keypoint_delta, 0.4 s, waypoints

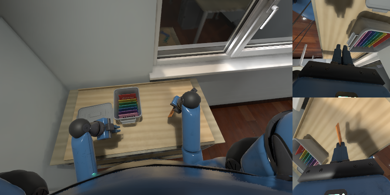R 177 638 344, -3 93 35, 85 21 -48, 1. L -160 653 215, 43 86 26, -20 -19 96, 9. Base. Camera 855, 0 84 54, 100 0 0

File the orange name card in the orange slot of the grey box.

R417485535487496503473499501 L500500502499500502500501494 B500500500
